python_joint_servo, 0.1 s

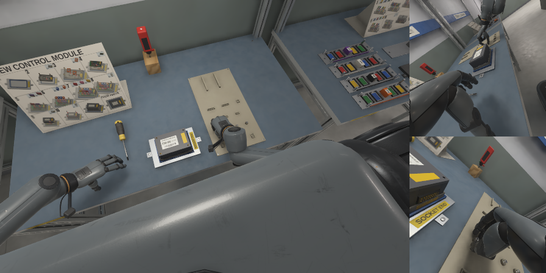R joints -4 44 -55 97 -29 -44 85, 421 -198 884, 10 -4 -99, 99 -2 10, 14, tips 17 32 123, 25 63 125, 6 63 124, -13 40 67. L joints -4 71 -40 107 104 -25 -69, 372 280 921, 7 -12 -99, -47 87 -14, 96, tips 17 16 120, 29 -109 121, 6 -110 123, -18 -110 119. Torso joints 906. Base. Head -20 66. Camera 106 -20 1637, 38 -14 -91, -35 -94 0
right.servo_j([-0.074, 0.765, -0.959, 1.699, -0.503, -0.774, 1.477])
right.gripper.move(0.014)
right.move_thumb(0.017, 0.032, 0.123)
right.move_index(0.025, 0.063, 0.125)
right.move_middle(0.006, 0.063, 0.124)
right.move_ring(-0.013, 0.040, 0.067)
left.servo_j([-0.077, 1.233, -0.693, 1.875, 1.809, -0.441, -1.199])
left.gripper.move(0.096)
left.move_thumb(0.017, 0.016, 0.120)
left.move_index(0.029, -0.109, 0.121)
left.move_middle(0.006, -0.110, 0.123)
left.move_ring(-0.018, -0.110, 0.119)
torso.move(0.906)
base.move(0.000, 0.000, 0.000)
head.move(-0.353, 1.155)

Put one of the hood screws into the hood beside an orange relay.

right.servo_j([-0.074, 0.765, -0.959, 1.694, -0.504, -0.770, 1.478])
right.move_thumb(0.017, 0.033, 0.123)
right.move_index(0.024, 0.060, 0.124)
right.move_middle(0.006, 0.060, 0.124)
left.servo_j([-0.076, 1.233, -0.694, 1.875, 1.807, -0.441, -1.197])
left.move_thumb(0.017, 0.015, 0.120)
left.move_middle(0.006, -0.111, 0.123)
left.move_ring(-0.019, -0.110, 0.119)
head.move(-0.352, 1.155)
